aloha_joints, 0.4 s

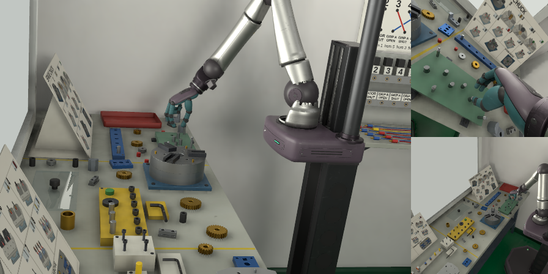R joints 45 26 1 122 81 24 -118, 419 -220 82, 0 0 -100, 100 0 0, 20, tips 15 29 125, 24 64 126, 6 64 126, -10 40 66, -21 39 59. Torso joints 705. Base. Camera 830 1627 631, -26 -92 -30, -97 23 11
[0.785, 0.451, 0.025, 2.127, 1.420, 0.424, -2.061, 0.21, 0.015, 0.029, 0.125, 0.024, 0.064, 0.126, 0.006, 0.064, 0.126, -0.010, 0.040, 0.066, -0.021, 0.039, 0.059, 0.705, 0.000, 0.000, 0.000]

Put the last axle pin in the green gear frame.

[0.616, 0.473, 0.074, 2.047, 1.381, 0.297, -1.846, 0.21, 0.015, 0.030, 0.125, 0.024, 0.065, 0.126, 0.006, 0.064, 0.126, -0.010, 0.040, 0.066, -0.022, 0.039, 0.059, 0.705, 0.000, 0.000, 0.000]
